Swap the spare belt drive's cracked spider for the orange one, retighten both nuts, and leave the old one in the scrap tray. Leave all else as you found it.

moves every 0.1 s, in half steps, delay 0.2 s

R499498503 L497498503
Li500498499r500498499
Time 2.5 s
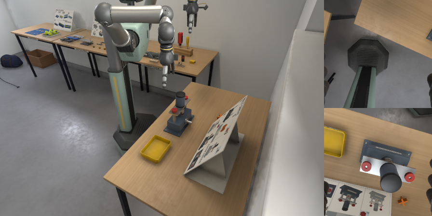C537 R504620478500600500519500598126t500425645i523574647m500574647r477574647e433546500 L545586581500600500482500402126t500576645i523426647m500426647r477426647e489528646

Li500490495r500490495
Li500486493r500486493
Li500480489r500480489
Li500485491r500485491
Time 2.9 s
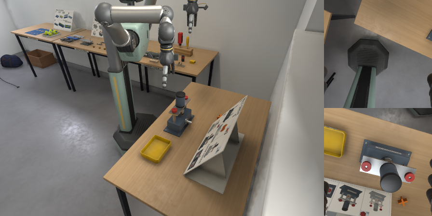C537 R504620478500600500519500598126t500425645i523574647m500574647r477574647e433546500 L545586581500600500482500402126t500576645i523418643m500426647r477418643e488528646

Li500487491r500487491
Li500491493r500491493
hold
hold
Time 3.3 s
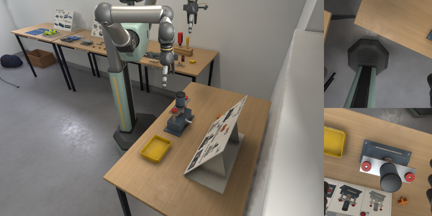C537 R504620478500600500519500598126t500425645i523574647m500574647r477574647e433546500 L545586581500600500482500402126t500576645i523400631m500426647r477400631e488528646

Ri500503499r500503499
Ri500511495r500511495
Ri500517491r500517491
Ri500519489r500519489
Ri500516489r500516489
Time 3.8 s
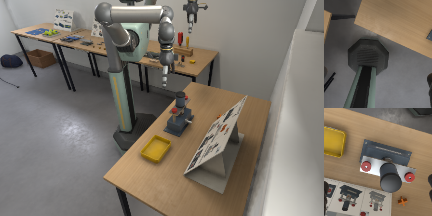C537 R504620478500600500519500598126t500425645i523583643m500574647r477583643e433546500 L545586581500600500482500402126t500576645i523398630m500426647r477398630e488528646

Ri500512491r500512491
Ri500508493r500508493
Ri500505496r500505496
hold
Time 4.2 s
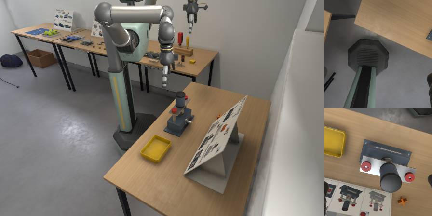C537 R504620478500600500519500598126t500424645i523600631m500574647r477600631e433546500 L545586581500600500482500402126t500576645i523398630m500426647r477398630e488528646

B502497497
B508488488
B515477476
B522467466
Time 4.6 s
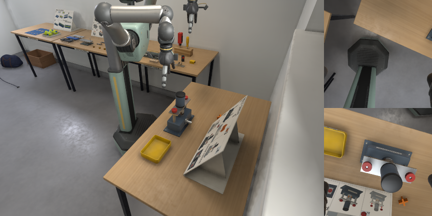C537 R502620476500600500520500598126t500424645i523603629m500574647r477603629e432546498 L545585578500600500480500402126t500576645i523398630m500426647r477398630e490528643

B527458458
B531452452
B533449448
B533449447
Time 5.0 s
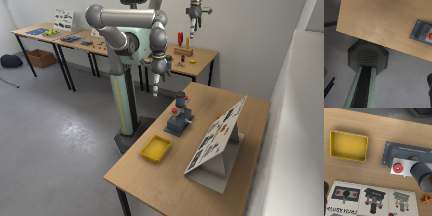C537 R491621447499600500532500595126t500424645i523603629m500574647r477603629e424546479 L546586543500600500468500405126t500576645i523398630m500426647r477398630e499529616

B530452451
B527457456
B522465464
L499498511 B516475473
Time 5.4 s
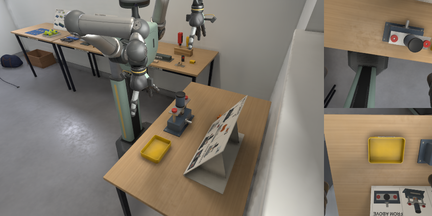C537 R472621416500600501546500589126t500424645i523603629m500574647r477603629e410546459 L541586503500600501454501411126t500576645i523398630m500426647r477398630e505528583

B509486485
hold
hold
hold
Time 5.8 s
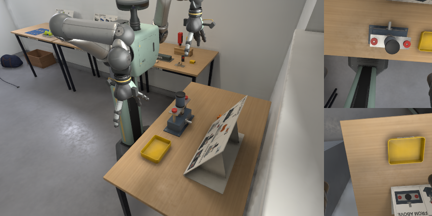C537 R463621407500600501551500586126t500424645i523603629m500574647r477603629e404546452 L537586490500600501449501414126t500576645i523398630m500426647r477398630e506528572

hold
hold
hold
hold
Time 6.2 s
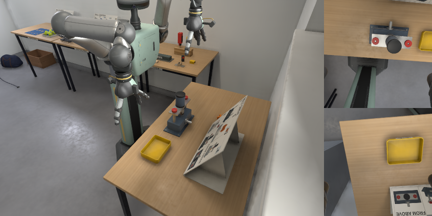C537 R464620408500600500551500586126t500424645i523603629m500574647r477603629e404546452 L537586491500600500450500414126t500576645i523398630m500426647r477398630e506528571

hold
hold
hold
hold
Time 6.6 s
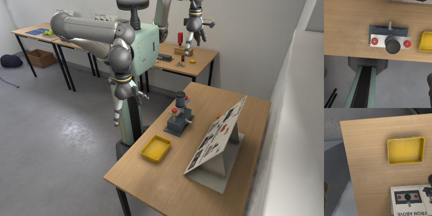C537 R464620408500600500551500586126t500424645i523603629m500574647r477603629e404546452 L537586491500600500450500414126t500576645i523398630m500426647r477398630e506528571

R496500501
R494500502
R493500504501500497500
R489502506503500497500
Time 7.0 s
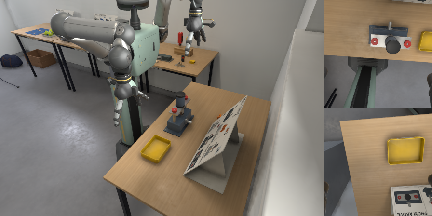C537 R463621407500600500551500586126t500424645i523603629m500574647r477603629e404546452 L537586490500600500450500414126t500576645i523398630m500426647r477398630e506528571

R485504505502500495500
R483508506502500495500
R481510507504500494500
R481510507504500494500
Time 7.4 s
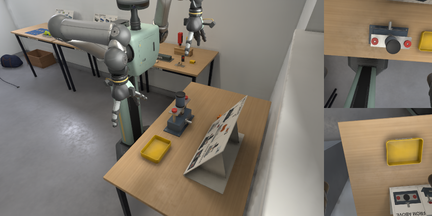C537 R461622408503600503551496586126t500424645i523603629m500574647r477603629e399549452 L537586491500600500450500414126t500576645i523398630m500426647r477398630e506528571

R482514510504500492500e475518500
R483518512506500492500
R484520514508498491500
R484522516508496491500
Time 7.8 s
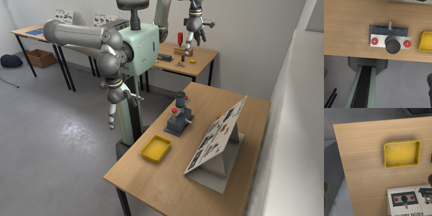C537 R457626410509599506550490586126t500424645i523603629m500574647r477603629e393554452 L537586491500600500450500414126t500576645i523398630m500426647r477398630e506528571

R488524519509496489500
R493528522509494489500
R498530524511492488500
R503532528510490486500e475552488
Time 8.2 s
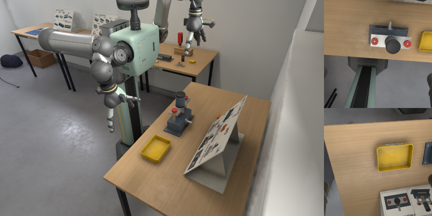C537 R455632413517598513546480587126t500424645i523603629m500574647r477603629e385562451 L537586490500600500450500414126t500576645i523398630m500426647r477398630e506528571

R511532532510488486500e476558485
R516532535510486486500e481558483
R521530537510486486500e488556483
R530530543509482484500e490556484
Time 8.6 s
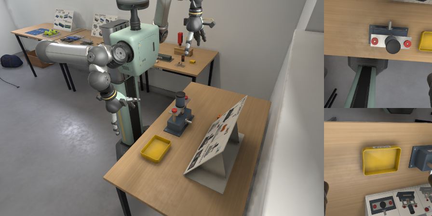C537 R457639419525594523535469588126t500424645i523603629m500574647r477603629e380573449 L537586490500600500450500414126t500576645i523398630m500426647r477398630e506528571

R535528545509480484500e498556482
R540524548507478485500e507554478
R545520550507476485500e512558475
R549514555505474484500e519556475
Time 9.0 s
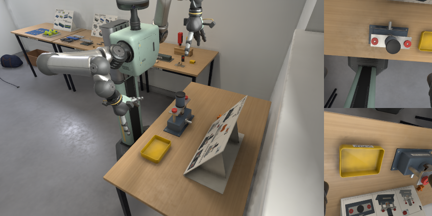C537 R465646429532589533517460590126t500424645i523603629m500574647r477603629e379585445 L537586491500600500450500414126t500576645i523398630m500426647r477398630e506528571

R551510556503472484500e525548474
R552506558503468484500e533540472
R552502560501468485500e539536472
R551496561497468486500e541526473
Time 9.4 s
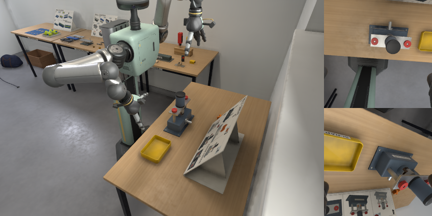C537 R476649441534583544492456590126t500424645i523603629m500574647r477603629e385596439 L537586491500600500450500414126t500576645i523398630m500426647r477398630e506528571

R547494562495466487500e546520474
R542490562496466489500e548512475
R537488559494466489500e549508477
R534488556490466491500e550498479
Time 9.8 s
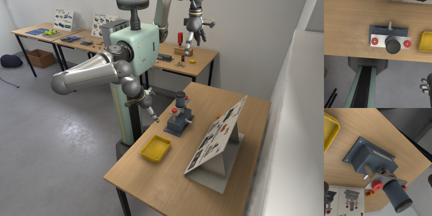C537 R487648454530582550466460585126t500424645i523603629m500574647r477603629e394601433 L537586491500600500450500414126t500576645i523398630m500426647r477398630e506528571

R529486553489466491500e551490482
R523484549487468492500e545482484
R518486545485468494500e545476484
R514486542484468495500e547468488
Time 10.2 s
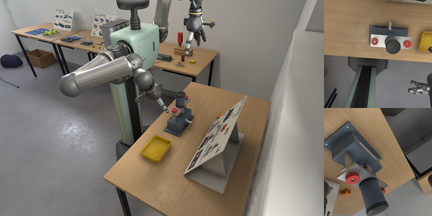C537 R494645465522584549442471576126t500424645i523603629m500574647r477603629e405599429 L537586491500600500450500414126t500576645i523398630m500426647r477398630e506528571

R509488537484472497500e540464493
R505488532482472498500e540464495
R500488525482474498500e534460499
R499490522480476498500e530456502
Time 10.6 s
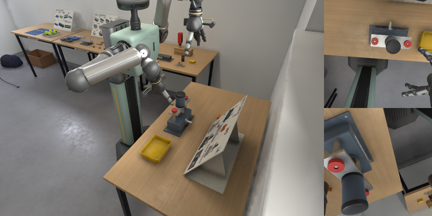C537 R496643473514590542425482564126t500424645i523603629m500574647r477603629e415591427 L537586491500600500450500414126t500576645i523398630m500426647r477398630e506528571

R497490516481478500500e529454505
R493490511481480500500e524454509
R492490507481482500500e518454511
R491490503482484502500e515454512
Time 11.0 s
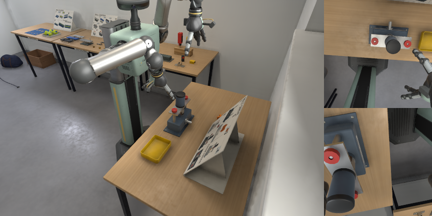C537 R495641475508595531415490552126t500424645i523603629m500574647r477603629e421581428 L537586491500600500450500414126t500576645i523398630m500426647r477398630e506528571

R489490499482486502500e513456514
R489492498482488502500e509460514
R488492496484488501500e508460516
R488492496486490503500e505464515
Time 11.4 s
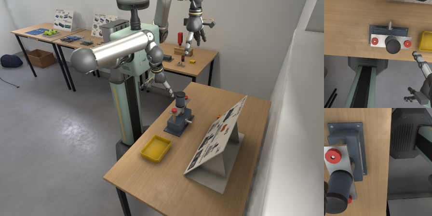C537 R493639475504598518410496543126t500424645i523603629m500574647r477603629e423571431 L537586491500600500450500414126t500576645i523398630m500426647r477398630e506529571

R490492495486492503500e505468513
R490492495486494503500e503470514
R492492494488496502500e500474513
R492492494490496501500e499480511
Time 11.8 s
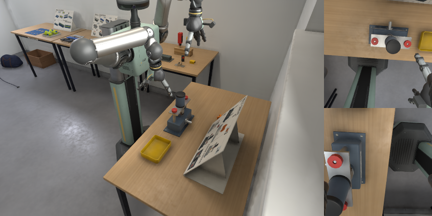C537 R491638473501600507407499538126t500424645i523603629m500574647r477603629e424564435 L537586491500600500450500414126t500576645i523398630m500426647r477398630e506528571

R492494496492496501500e499482509
R493494498494498502500
R496496499496498501500
R498498501496498501500
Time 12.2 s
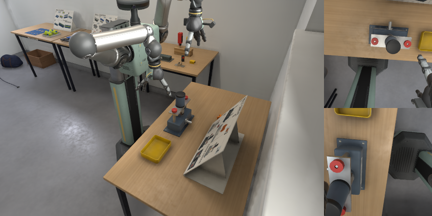C537 R489637471500600501406500535126t500424645i523603629m500574647r477603629e423560437 L537586491500600500450500414126t500576645i523398630m500426647r477398630e506528571

R498498501
hold
hold
hold
hold
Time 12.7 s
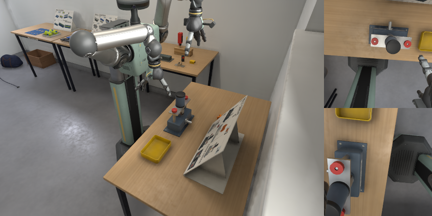C537 R489637470500600500406500535126t500424645i523603629m500574647r477603629e424559437 L537586491500600500450500414126t500576645i523398630m500426647r477398630e506528571

R499498504
R498496507
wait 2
R503500501e499494504 L499500504500498500500
R526504491t500504500m500496500e513482508 L498512507500490500500t500496500m500504500
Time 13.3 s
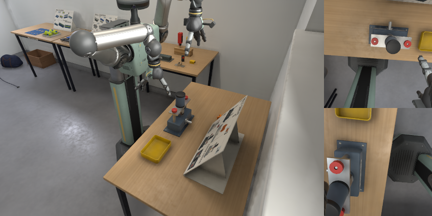C537 R489637471500600500406500535126t500424645i523603629m500574647r477603629e424559437 L537586491500600500450500414126t500576645i523398630m500426647r477398630e506528571

R552510480499502498500t500507500m500493500e533478510 L498526511500480500500t500493500m500508500
R571520471t500510500m500490500e553486507 L498540513500472500500t500490500m500510500
R576530468t500510500m500490500e564498501 L501546515498466501500t500490500m500510500
R557538476t500509500m500490500e551508495 L499548515500464500500t500491500m500510500
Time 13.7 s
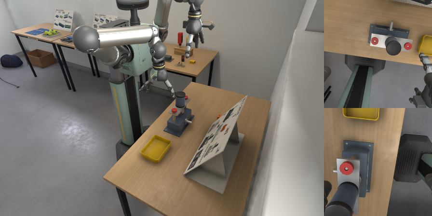C537 R499639466500600500406500535117t500431645i523603629m500566647r477603629e431555439 L537591492500600500462500407117t500569645i523398630m500434647r477398630e509529572

R534542488t500508499m500490499e535514492 L495550516500464500500t500492500m500510500
R511534496t500506499m500489499e521514493 L493548515499466498500t500494500m500511500
R501524502t500506500m500489500e510512492 L493546515499466498500t500494499m500511500
R499514504t500507500m500489500e504508494 L493548517500464500500t500493499m500511500
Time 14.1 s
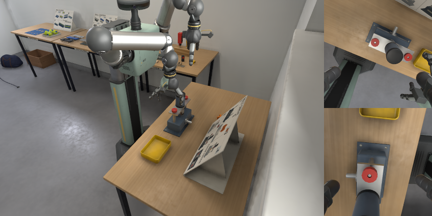C537 R508648462500600500406500535094t500441645i523603629m500553646r477603629e440557438 L537602494500600500488500401095t500559646i523398630m500447647r477398630e519530575

Rt500508500m500489500e504504499 L495550516500464500500t500493499m500511500
Rt500509500m500489500 L495550516500464500500t500492500m500511500
Rt500509500m500489500 L493550517500464500500t500491500m500512500
Rt500509500m500488500 L496550518500464500500t500491500m500512500
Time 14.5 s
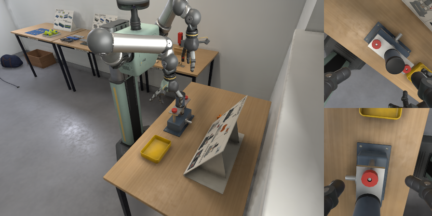C537 R508650462500600500406500535074t500449645i523603629m500540646r477603629e440558438 L535614497500600500516500401074t500552645i523398630m500460647r477398630e529534576

Rt500509500m500488500 L496552518500464500500t500491500m500512500
Rt500509500m500495500 L496554518500464500500t500491500m500505500
Rt500509500m500495500 L494552515500466500500t500491500m500505500
R499498503t500510499 L495554516500464500500t500490500
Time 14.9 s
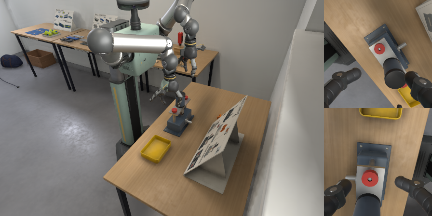C537 R508650462500600500406500535052t500458645i523603629m500527646r477603629e440558438 L535626501500600500543500410052t500542645i523398630m500473647r477398630e539540577

Rt500511499 L496554518498464501500t500489500
Rt500501500 L496556518498466501500t500497499i500499499m500506498r500499499
Rt500509498i500497502m500485496r500497502 L496556518500468500500t500486496i500501501m500522492r500501501
Rt500501500i500500501m500499500r500500501 L496552514500474500500t500498500i500499499m500499500r500499499
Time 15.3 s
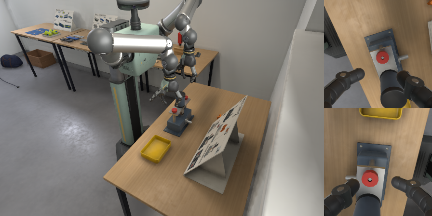C537 R508650462500600500406500535039t500468645i523603629m500525646r477603629e440558438 L534638504500600500566500425038t500532645i523398630m500476647r477398630e547547577

Rt500504500 L497544510500484500500t500496501
Rt500502500m500501500 L498534507500492500500e508514493
Rt500503501i500501499m500504501r500501499 L498526505i500498498m500495501r500498498
L499510503t500499500
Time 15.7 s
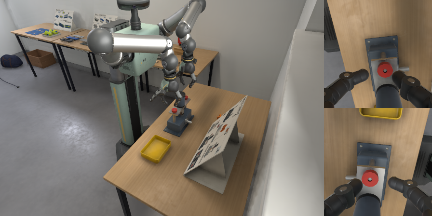C537 R508650462500600500406500535033t500471644i523602630m500522646r477602630e440558438 L533649505500600500576500435032t500527645i523399631m500477646r477399631e552552575

Rm500503501 L499502503
Rt500501500
hold
hold
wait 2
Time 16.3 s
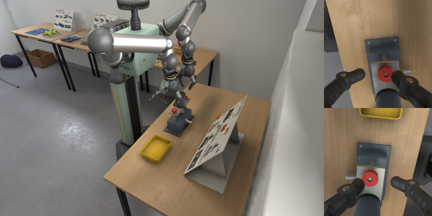C537 R508650462500600500406500535033t500473645i523602629m500524647r477602629e440558438 L533650505500600500576500435033t500526645i523399631m500476646r477399631e552553575

L499496504
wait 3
R506518500 L488504485
R512538498 L478512467
R509542497 L474524456
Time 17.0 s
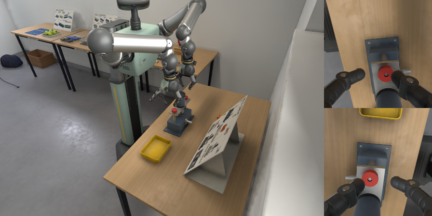C537 R508650462501600500406501535033t500473645i523602629m500524647r477602629e441559438 L533650505500600500576500435033t500526645i523399631m500476646r477399631e551553573

R508534497 L473532452
R504516501 L478536465
R499504504 L487536486
R498510507 L495532498
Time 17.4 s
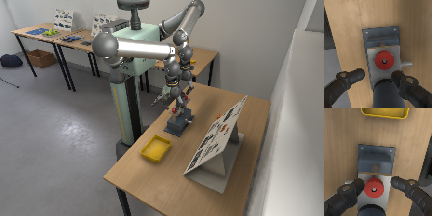C537 R510659461500600500406500535033t500473645i523602629m500524647r477602629e445562436 L527656495500600501576500435033t500526645i523399631m500476646r477399631e547558563

R497520510 L500526506
R496516527 L507514525
R495506548e522492507 L514502546
R503500563e530486513 L522496558
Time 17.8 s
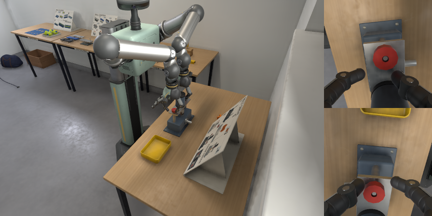C537 R510662462500600500407500536033t500473645i523602629m500524647r477602629e447563436 L527663495500600500576500435033t500526645i523399631m500476646r477399631e549562562

R508500567t500507499e541490515 L530496562t500495499
R525500536t500511498e541498514 L534496524t500490498
R543496485t500510498e530502507 L534496469t500491498
R528498429t500503500e497514491 L506502424t500497499
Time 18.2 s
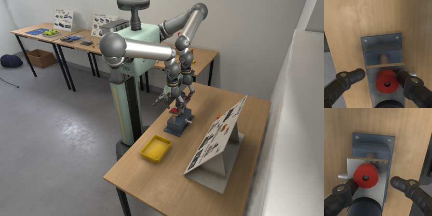C537 R513663473500600499407501536037t500470646i523602629m500524647r477602629e454560439 L533663504500600500576500435037t500530645i523399631m500476646r477399631e554560570

R498500403t500500501e463532473 L470506413t500500501
R463498443t500498500e450530473 L450502458t500501501
R452498508t500499500m500487498e460514482 L457498521m500512498
R472498573m500496499e505494502 L495492578m500504500
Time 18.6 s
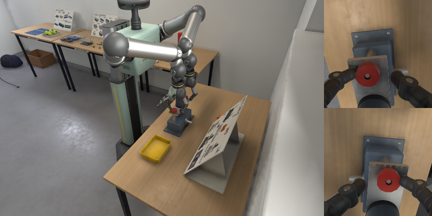C537 R516662460500600500407500536039t500475645i523602629m500531648r477602629e448565435 L531663491500600501576501435038t500526645i523399631m500469647r477399631e547563559

R505498600498500501500e548484517 L533490595m500501500
R535500564e555490519 L550494546
R544500500t500508498e535502509 L536498481t500492498
R525498432t500503499e493510492 L497500425t500497499
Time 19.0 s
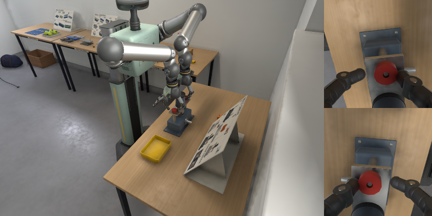C537 R513663472500600500407500536037t500469646i523602629m500524646r477602629e455563438 L533662503500600500576500435037t500531646i523399631m500476647r477399631e554560570

R493498405t500501500e462512481 L461502412
R463498441e454508484 L446500459
R451500506m500487498 L459500527m500510498
R470496572m500495499 L498496579m500503500
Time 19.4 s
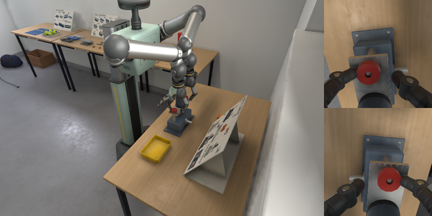C537 R516662460500600500407500536040t500474645i523602629m500532647r477602629e449565436 L531662490500600500576500434037t500526645i523399631m500471647r477399631e547563559

R504494598m500499500 L536492591e545484569
R534498562 L553498549
R546498497t500509498 L538500487t500491499
R526498434t500504499e496506495 L501500428t500496500
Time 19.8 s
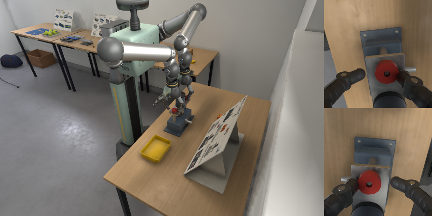C537 R513663472500600500407500536038t500469646i523602629m500524646r477602629e454563438 L533662503500600500576500435038t500531646i523399631m500476647r477399631e554560570

R491500406e463510483 L463506411
R461498442e452508483 L448502459
R451500506m500487498e463504490 L460500524m500510498
R472498571m500496499e503494503 L498494579m500503499
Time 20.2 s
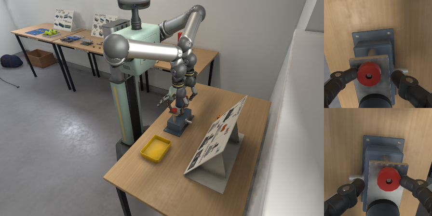C537 R516662460500600500407500536040t500474645i523602629m500531647r477602629e449565436 L531663491500600500576500434037t500526645i523399631m500471648r477399631e547563559

R508496597m500499500e546486518 L534492592t500501500
R535500560e553490520 L550496548t500496499m500499500
R544498500t500509499 L538498487t500491498
R522496435t500503499 L501500428t500496499
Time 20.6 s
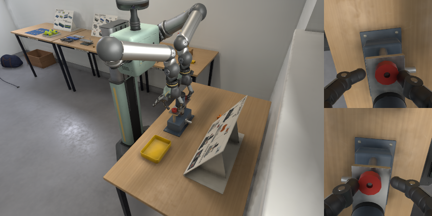C537 R513662472500600500407500536037t500469646i523602629m500524646r477602629e454563438 L533662503500600500576500435037t500532646i523399631m500476646r477399631e554561570

R488498409t500501500 L462504414
R461498442 L448502459
R453500506m500488498 L459502523m500509499
R475500570m500496499e506490506 L497498577m500503500e537486551
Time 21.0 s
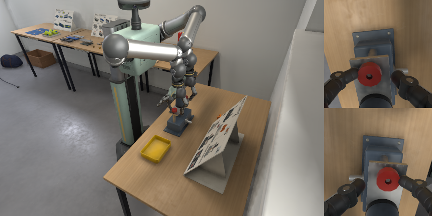C537 R515661460500600500407500536039t500474645i523602629m500530647r477602629e448565435 L531662491500600500576500434037t500526645i523399631m500471647r477399631e547563560

R509498599m500499500e550480521 L536492591m500501500e545484569
R536500562e555490519 L555494549e525494536
R544500498t500509498e535502509 L542498486t500491498e495508487
R524498435t500504499e496510493 L502500427t500496499e465514440
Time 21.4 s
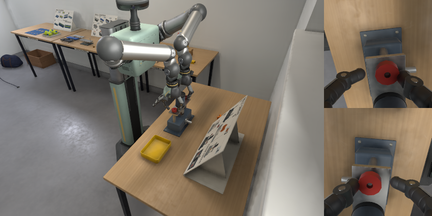C537 R513662472500600500407500536037t500469646i523602629m500524646r477602629e454562438 L533662503500600500576500435038t500531646i523399631m500476647r477399631e555561570

R497500404t500501500e466514482 L467504410t500499500
R491498425 L468500433
Rm500486498 Lm500512498
Rm500495499 L505500502m500504499
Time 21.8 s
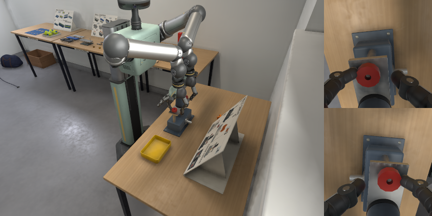C537 R517662460500600500407500536041t500474645i523602629m500532648r477602629e450564436 L532662490500600500575500434039t500526645i523399631m500469648r477399631e546563558

Rm500499500
hold
hold
R492500496 L495498498m500499500
